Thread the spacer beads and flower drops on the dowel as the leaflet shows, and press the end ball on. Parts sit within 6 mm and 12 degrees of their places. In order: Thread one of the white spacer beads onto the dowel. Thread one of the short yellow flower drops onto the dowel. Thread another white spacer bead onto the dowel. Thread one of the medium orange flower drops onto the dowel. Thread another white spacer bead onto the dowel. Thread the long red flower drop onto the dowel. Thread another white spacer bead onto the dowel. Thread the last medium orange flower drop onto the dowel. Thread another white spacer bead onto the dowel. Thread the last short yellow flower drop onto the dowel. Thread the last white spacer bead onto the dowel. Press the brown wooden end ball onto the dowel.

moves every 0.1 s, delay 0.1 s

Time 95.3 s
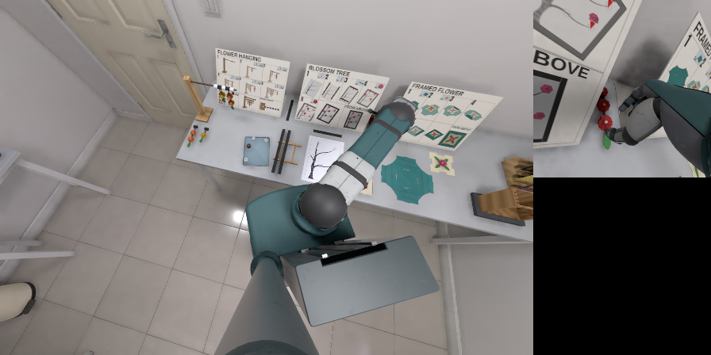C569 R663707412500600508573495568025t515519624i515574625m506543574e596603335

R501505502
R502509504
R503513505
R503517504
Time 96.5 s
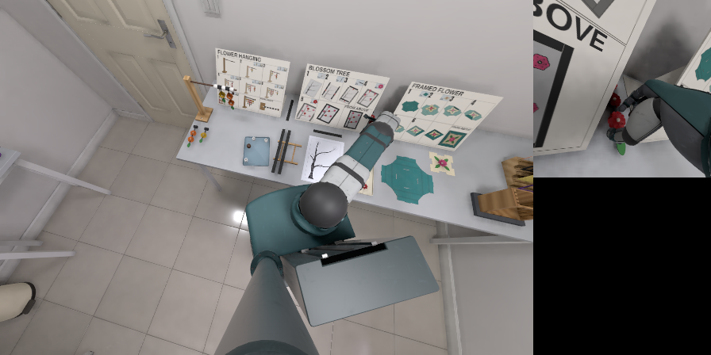C569 R665720416500600508573495568025t515519624i515574625m506543574e595623334

hold
Rt500504500i500496500
hold
Ri500496500
Rt500503500i500496500
hold
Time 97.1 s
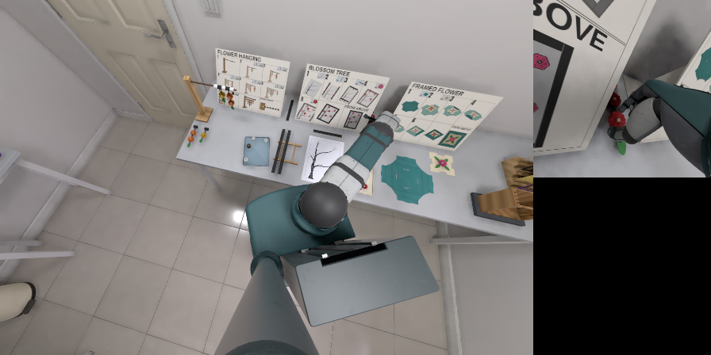C569 R665720416500600508573495568019t515523624i516570625m506543574e595623334

Rt500503500i500496500
Rt500501500i500498500
Rt500505500i500494499m500500498
Rt501509498i501491497m500500497
Rm500500497
Rt501511498i501490498m500500497
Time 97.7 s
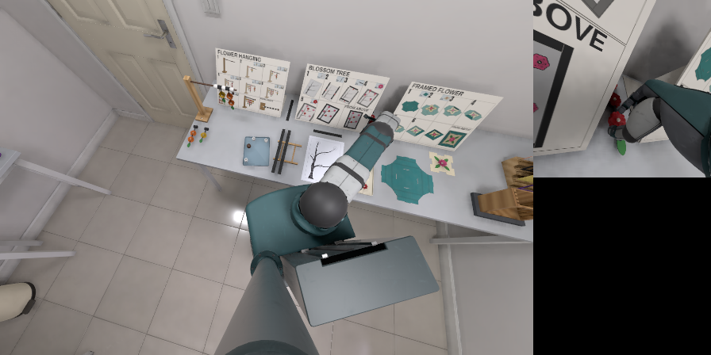C569 R665720416500600508573495568016t515524624i516568625m506543571e595623334

R500499499m500500497
R500497498m500500497
R499493497m500500497
R498488495
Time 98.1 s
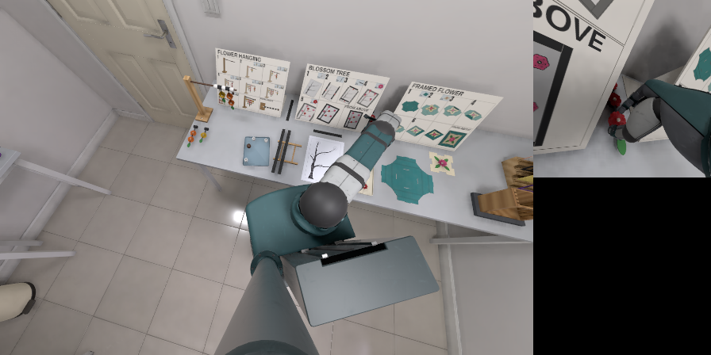C569 R664720415500600508573495568016t515525624i515568625m506543568e595622334

R498484492500501500500m500500497
R497481488
R496481485500501500500
R496480483t500510498m500501498
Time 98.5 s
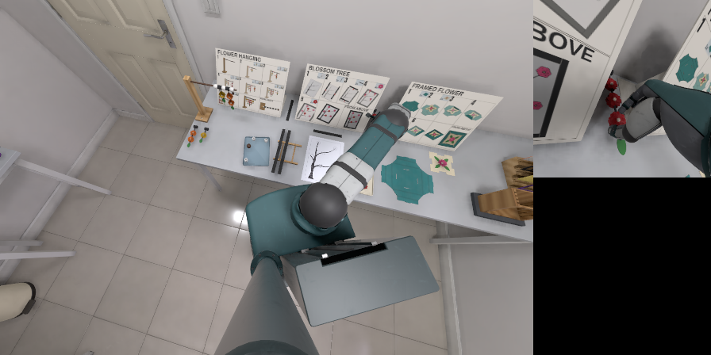C569 R663712411501600508574494567016t515525624i515568625m506543565e596609335

R496482484499501501500
R497485487499501501500
R498490490
R498493493500501500500
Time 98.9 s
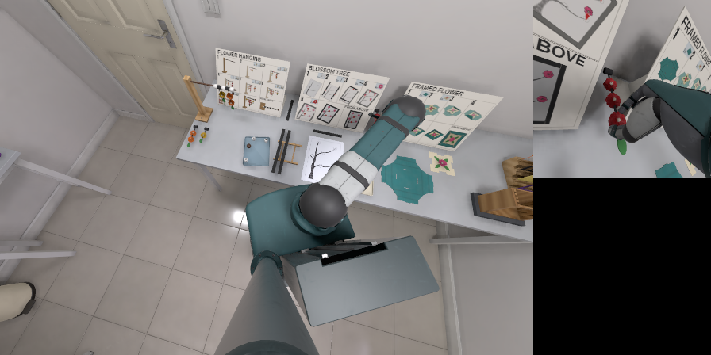C569 R662705405500600507575495566016t515525624i515568625m506544563e597596333

R499496497
R499499499
R500499500
hold
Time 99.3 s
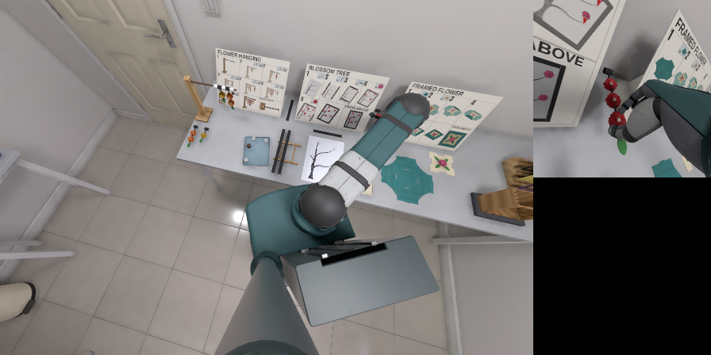C569 R661704403500600508575495565016t515525624i515568625m506544563e597592333

hold
hold
R498496497
R496489492
R493478483500501500500
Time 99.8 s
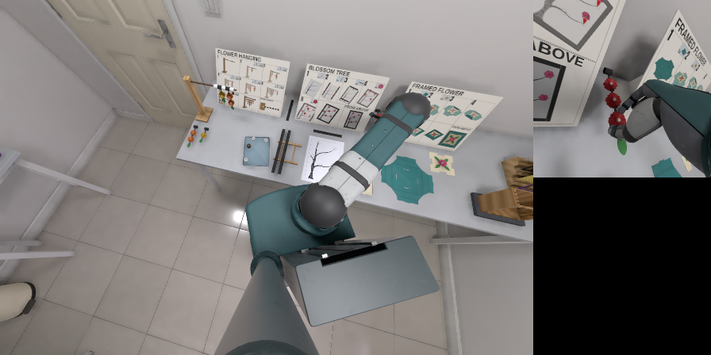C569 R661703403500600508575495565016t515525624i515568625m506544563e597591332

R489469476500502500500
R485461470
R479459467499502501500
R468463469499500501500
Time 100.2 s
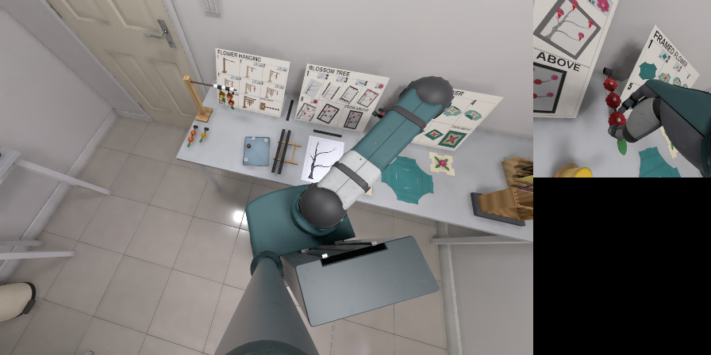C569 R655689392501600508577494564016t515525624i515568625m506544563e593568326

R456471475499498500500
R446484484499495500500
R439496492499493501500
R437504497499491501500
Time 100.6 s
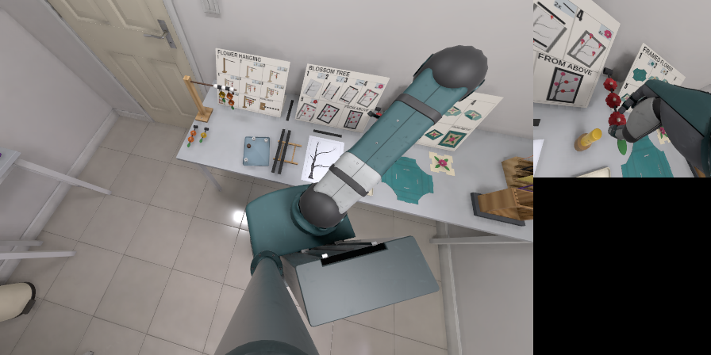C569 R639679383501600508575494566016t515525624i515568625m506544563e585555322

R437507500499490501500
R436507501500489501500
R435507501500489501500
R435507500500488501500
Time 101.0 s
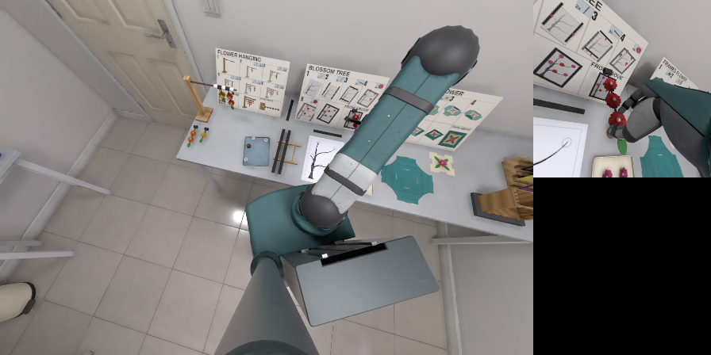C569 R613681382500600508565494576016t515525624i515568625m506544563e575550324

R435506501500487501500
R434506501500487501500
R434506500500486501500
R435507501500485501500
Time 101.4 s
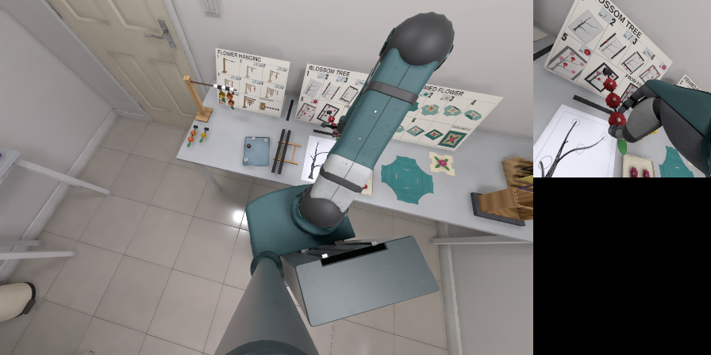C569 R586683382498600507550495586016t515525624i515568625m506544563e565548329

R435508501500485501500
R434508501500485501500
R434507500500484501500
R434506500500483500500
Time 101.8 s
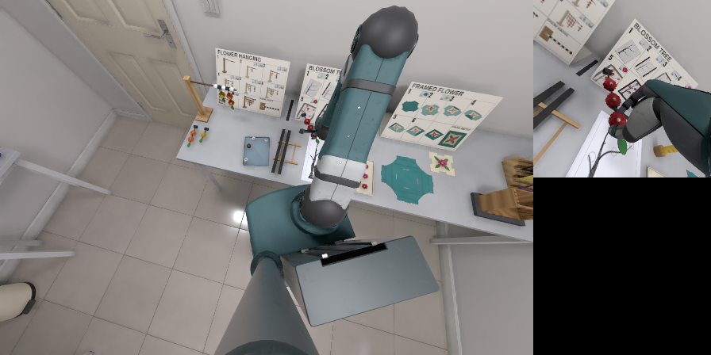C569 R556686382497600506528495596016t515525624i515568625m506544563e549549335

R433506500500483501500
R433507501500483501500
R433508501500483501500
R433509499500484501500
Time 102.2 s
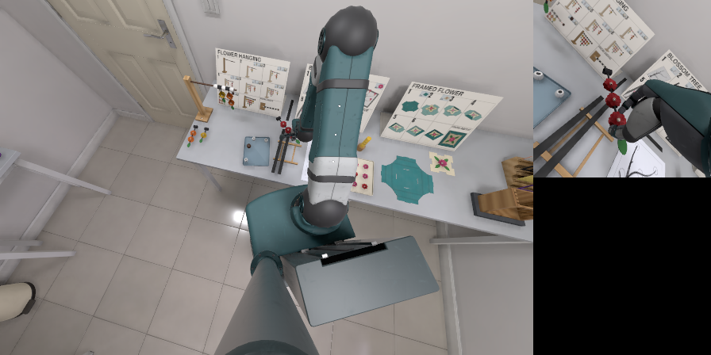C569 R533689382496600506506495600016t515525624i515568625m506544563e538551337

R434509498500484501500
R434510498500484501500
R435511499500485501500
R436512499500486501500
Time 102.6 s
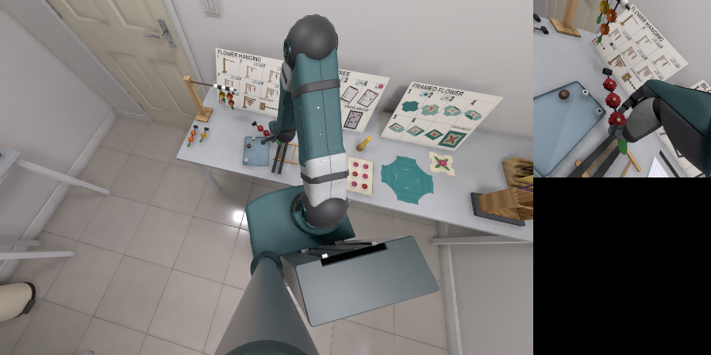C569 R507693381494600504483495598016t515525624i515568625m506544563e522555339

R438512499500486501500
R440512498500487500500
R441513497500488501500
R443513497500489501500
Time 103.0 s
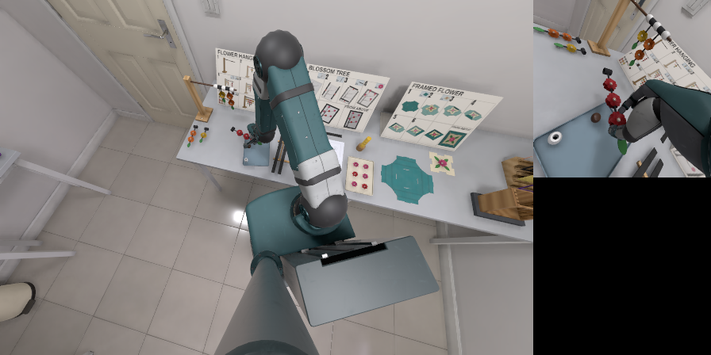C569 R482698381494600503463495593016t515525624i515568625m506544563e507560338

R446514497500490501500
R450516497500491501500
R456520497500492500500
R469527497500494500500
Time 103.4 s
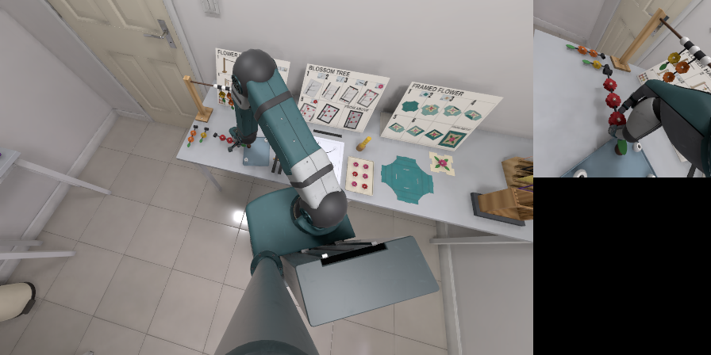C569 R457705381493600501449495586016t515525624i515568625m506544563e492571336

R483532498
R493529499
R497522499
R499514499
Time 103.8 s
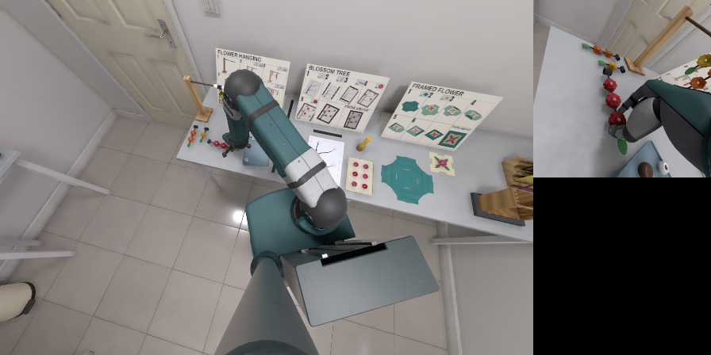C569 R451717380493600501445496584016t515525624i515568625m506544563e488582338

R500508500
hold
hold
hold
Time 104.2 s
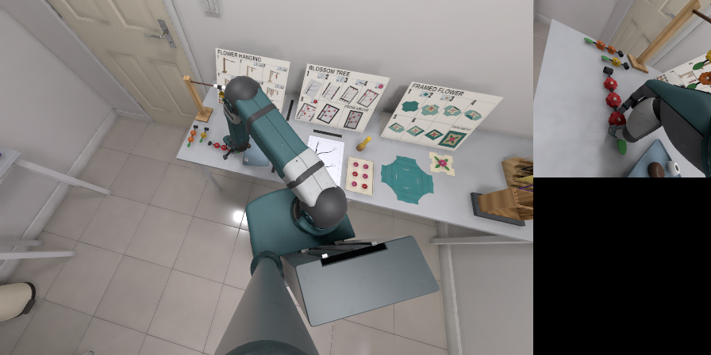C569 R450720380493600501445495584016t515525624i515568625m506544563e488584339

Rt501508498i501493498
Rt500503500i500498500
R500499500t500499500i500501500
Rt500497500i500503500
Rt500495500i500505500
Rt500494500i500506500m500499505
